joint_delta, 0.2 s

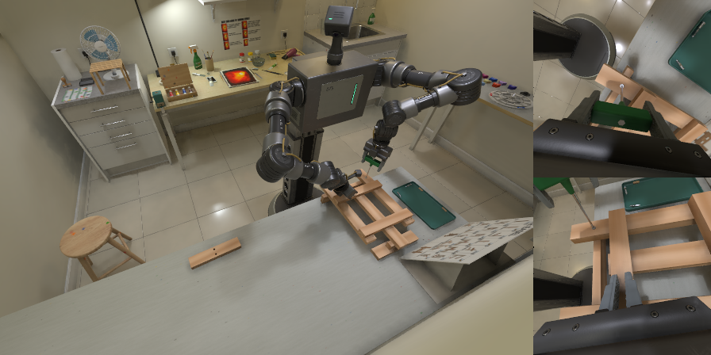R joints 86 33 -121 118 -22 -5 -112, 408 -53 106, -5 65 -76, 100 9 1, 12. L joints 105 8 -116 135 -62 -6 141, 341 103 162, 0 -1 -100, 95 32 0, 75. Torso joints 786. Base. Camera 921 -689 975, -64 26 -73, 40 92 -2

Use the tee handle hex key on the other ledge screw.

R498499500497500500499500 L490505500494496497295490 B500500500
